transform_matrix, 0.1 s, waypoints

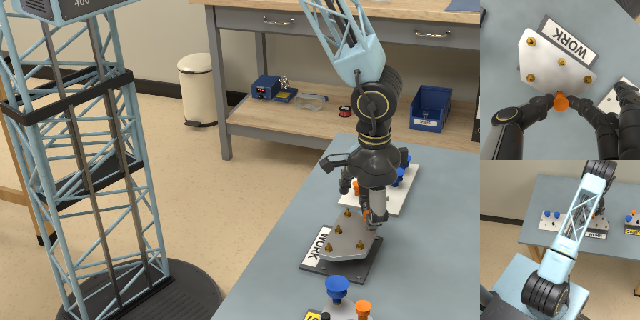R 748 160 944, -5 3 -100, -77 64 6, 16, tips 0 -20 175, 30 98 175, 0 19 177, -30 98 175. Camera 1327 -690 1709, -64 57 -52, 70 71 -8
matrix: -0.642 -0.765 -0.047 0.748 -0.767 0.641 0.033 0.160 0.005 0.057 -0.998 0.944; gripper: 0.016; thumb: 0.000 -0.020 0.175; index: 0.030 0.098 0.175; middle: 0.000 0.019 0.177; ring: -0.030 0.098 0.175

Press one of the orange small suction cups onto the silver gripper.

matrix: -0.642 -0.765 -0.045 0.748 -0.766 0.642 0.030 0.160 0.006 0.054 -0.999 0.944; gripper: 0.008; thumb: 0.000 -0.019 0.174; index: 0.030 0.098 0.176; middle: 0.000 0.018 0.177; ring: -0.030 0.098 0.176
